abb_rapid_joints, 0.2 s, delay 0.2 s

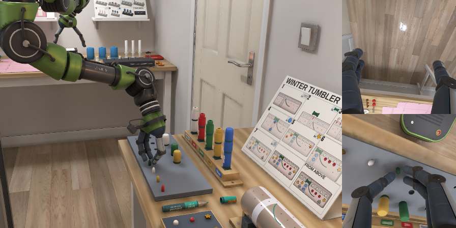R joints -9 -10 83 -38 -69 -90, 382 -226 25, -3 6 -100, -37 93 7, 13, tips 0 -16 145, 12 14 146, -12 15 146. L joints 65 32 64 -38 -110 -74, 253 741 238, 0 0 -100, -100 0 0, 126, tips 0 75 145, 12 -74 147, -12 -74 147. Torso joints 841. Base. Camera 72 -1178 519, 34 88 -33, 93 -36 2
T_ROB_R: MoveAbsJ [-9.0,-10.4,82.9,-38.1,-68.6,-89.6], vmax, fine, tool0;
T_ROB_R: g_MoveTo 13.0;
T_ROB_R: Set_thumb [0.0,-15.7,144.9];
T_ROB_R: Set_index [11.5,14.4,146.3];
T_ROB_R: Set_middle [-11.5,14.5,146.1];
T_ROB_L: MoveAbsJ [64.9,31.6,63.8,-38.3,-110.1,-73.8], vmax, fine, tool0;
T_ROB_L: g_MoveTo 126.1;
T_ROB_L: Set_thumb [0.0,75.2,145.4];
T_ROB_L: Set_index [11.5,-74.1,146.5];
T_ROB_L: Set_middle [-11.5,-74.1,146.5];
Set_torso [841.5];
Set_base [0.0,0.0,0.0];

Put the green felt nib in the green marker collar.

T_ROB_R: MoveAbsJ [-9.1,-10.0,81.6,-38.3,-67.9,-89.1], vmax, fine, tool0;
T_ROB_R: g_MoveTo 12.1;
T_ROB_R: Set_thumb [0.0,-15.4,145.0];
T_ROB_R: Set_index [11.5,14.6,146.2];
T_ROB_R: Set_middle [-11.5,14.7,146.1];
Set_base [0.2,0.1,0.0];
